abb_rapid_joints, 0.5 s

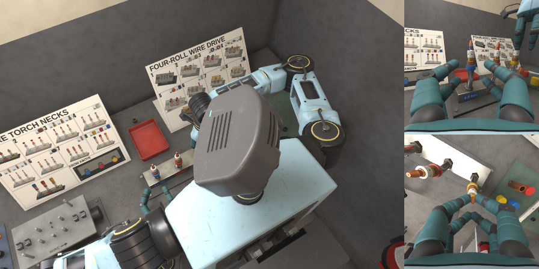R joints 77 34 -88 124 -102 92 -27, 337 -61 176, 0 0 -100, 45 -90 0, 4, tips 19 -8 130, 19 12 131, -19 5 130, -19 -6 130. L joints 29 55 -121 111 -101 -92 -140, 290 151 120, 90 -38 22, -39 -92 0, 42, tips 19 29 131, 19 -30 132, -19 -29 131, -19 29 131. Torso joints 782. Base. Camera -88 165 1079, 45 -23 -86, -49 -87 -2
T_ROB_R: MoveAbsJ [76.7,34.0,-87.6,124.4,-101.9,92.0,-26.5], vmax, fine, tool0;
T_ROB_R: g_MoveTo 3.8;
T_ROB_R: Set_thumb [18.6,-7.7,130.4];
T_ROB_R: Set_index [18.6,12.2,131.1];
T_ROB_R: Set_middle [-18.6,4.6,130.2];
T_ROB_R: Set_ring [-18.6,-6.0,129.9];
T_ROB_L: MoveAbsJ [29.1,55.0,-120.6,110.9,-101.2,-91.5,-140.4], vmax, fine, tool0;
T_ROB_L: g_MoveTo 42.2;
T_ROB_L: Set_thumb [18.6,28.8,131.1];
T_ROB_L: Set_index [18.6,-29.6,131.5];
T_ROB_L: Set_middle [-18.6,-28.6,131.4];
T_ROB_L: Set_ring [-18.6,28.9,131.1];
Set_torso [782.2];
Set_base [0.0,0.0,0.0];

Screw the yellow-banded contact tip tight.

T_ROB_R: MoveAbsJ [74.0,31.0,-85.2,122.9,-103.7,94.4,15.3], vmax, fine, tool0;
T_ROB_R: g_MoveTo 0.0;
T_ROB_R: Set_thumb [18.6,5.5,123.8];
T_ROB_R: Set_index [18.6,-8.8,121.1];
T_ROB_R: Set_middle [-18.6,-13.5,119.8];
T_ROB_R: Set_ring [-18.6,11.9,120.0];
T_ROB_L: g_MoveTo 41.9;
T_ROB_L: Set_index [18.6,-29.2,131.5];
T_ROB_L: Set_middle [-18.6,-28.4,131.1];
T_ROB_L: Set_ring [-18.6,29.2,131.1];
Set_base [-0.1,0.0,0.0];
